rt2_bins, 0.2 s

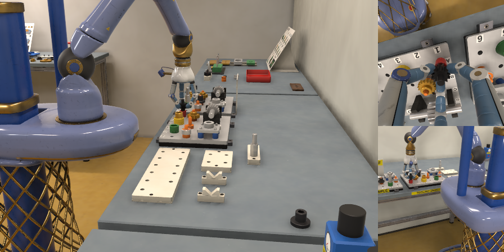R 340 305 61, -1 0 -100, 71 71 0, 25, tips 0 -20 146, 18 10 146, -18 9 145. Base. Camera 578 -1182 446, -14 94 -30, 99 14 -1

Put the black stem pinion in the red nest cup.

0 128 128 128 128 128 128 209 128 113 135 143 139 137 114 139 136 128 128 128
